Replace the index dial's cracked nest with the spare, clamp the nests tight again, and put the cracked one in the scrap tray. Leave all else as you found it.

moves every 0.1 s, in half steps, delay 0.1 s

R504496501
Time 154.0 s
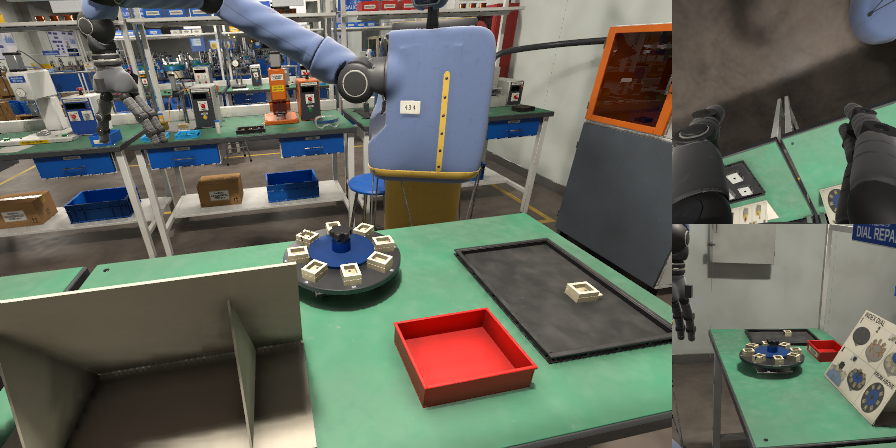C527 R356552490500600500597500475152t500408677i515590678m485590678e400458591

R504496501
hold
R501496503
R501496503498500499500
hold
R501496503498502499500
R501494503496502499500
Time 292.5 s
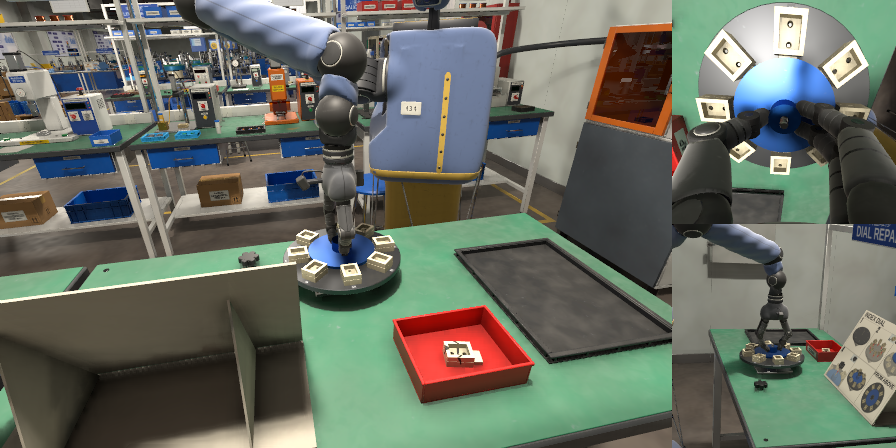C527 R498596415500600500482500598033t500470676i515525677m485525678e425474487

Rt500497500i500503500m500503500
R502496501t500494500i500508500m500509500
R504488501t500485500i500516500m500516500
R504476501t500489500e503486505
R504456501t500494500
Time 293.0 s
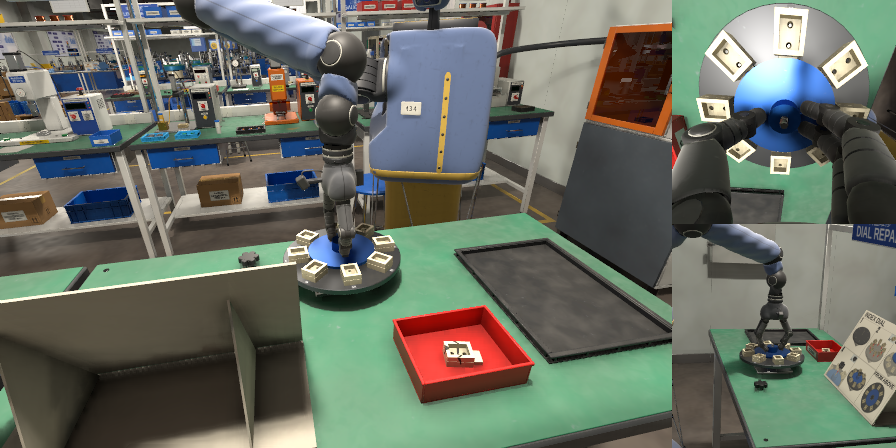C527 R498596415500600500482500598049t500462676i515533678m485533678e425474487

R501444503
R501458503
hold
hold
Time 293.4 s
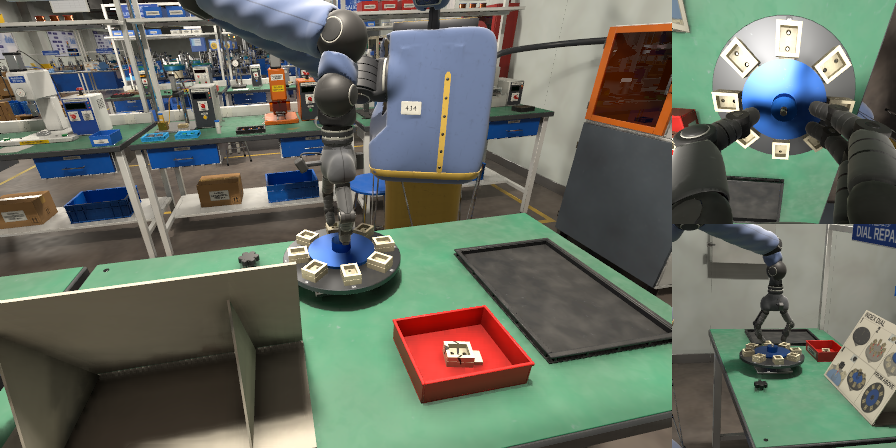C527 R498587415500600500482500598064t500456676i515542678m485542678e425469490

hold
hold
hold
R490490505500494500500
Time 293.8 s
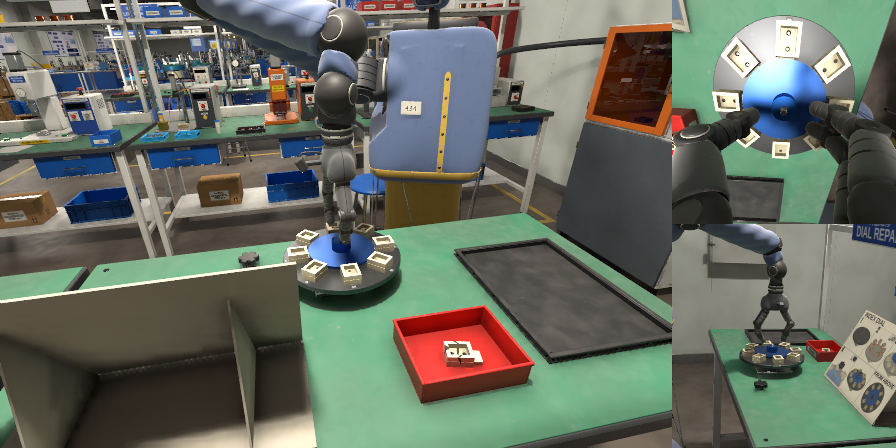C527 R498587415500600500482500598064t500456676i515542678m485542678e425469490

R474484509500486500500
R456480514500478500500
R444482518500472500500e472492542
R436490518500468500500
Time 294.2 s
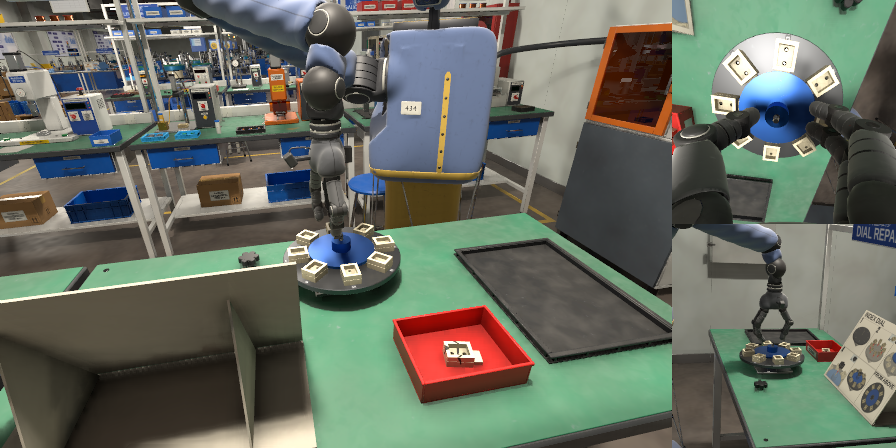C527 R491584417500600500471500596064t500456676i515542678m485542678e422468494

R435500515500466500500
R430508516501466503500
R428506516499464502500
R431504514500464500500e470506543
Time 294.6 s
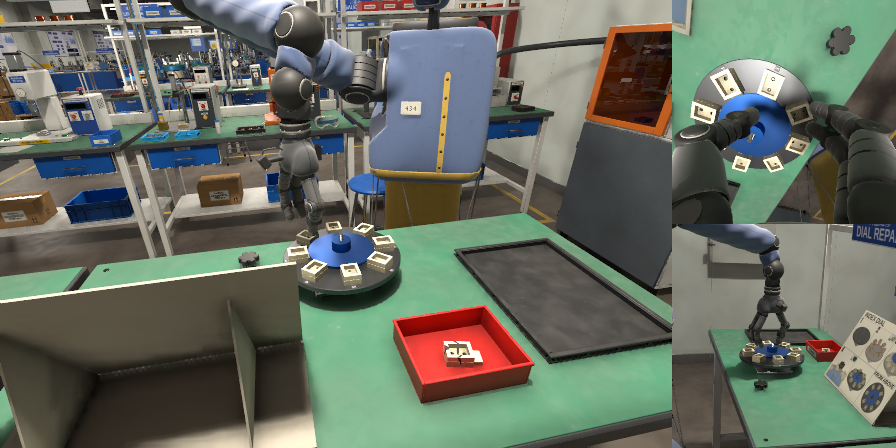C527 R476585420500600500448500585064t500456676i515542678m485542678e415468504

R432502517500466500500
R434504517499466502500
R434506517499466502500
R436516516499466502500
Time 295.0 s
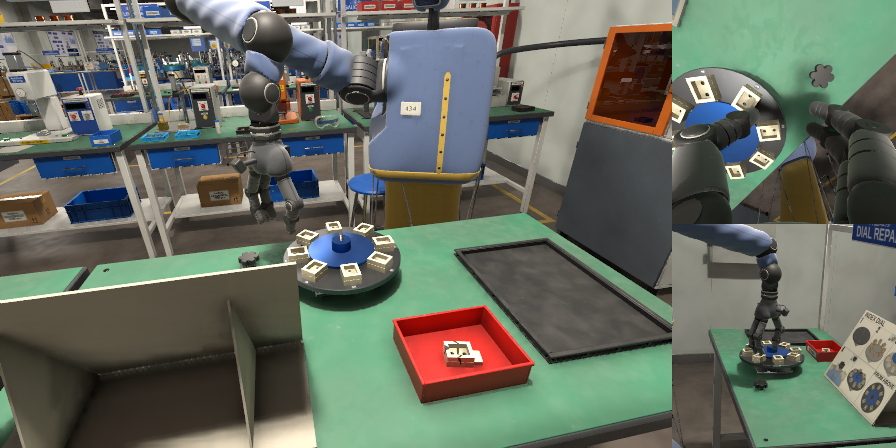C527 R461586424500600500428500569064t500456676i515542678m485542678e409470513

R441524515499468502500e477516526
R445536515499470502500
R452544512499470502500
R459554512500472500500
